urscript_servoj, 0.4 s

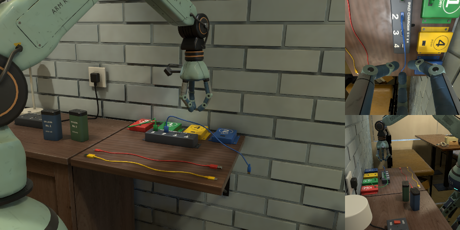R joints 26 35 75 2 60 11, 515 -268 933, 0 -5 -100, 79 -61 3, 20, tips 0 -16 146, 18 10 146, -14 8 145. Torso joints 229. Base. Camera -418 -411 1159, 94 22 -26, 23 -97 1
servoj([0.4540, 0.6075, 1.3101, 0.0343, 1.0540, 0.1925])
rq_move(220)
set_thumb([0.000, -0.016, 0.146])
set_index([0.018, 0.010, 0.146])
set_middle([-0.014, 0.008, 0.145])
set_torso([0.229])
set_base([0.000, 0.000, 0.0000])

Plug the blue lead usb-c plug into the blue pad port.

servoj([0.6070, 0.7412, 1.1142, 0.1406, 1.1619, -0.0012])
rq_move(215)
set_thumb([0.000, -0.019, 0.147])
set_index([0.016, 0.010, 0.146])
set_middle([-0.017, 0.009, 0.147])
set_base([0.000, 0.000, -0.0001])
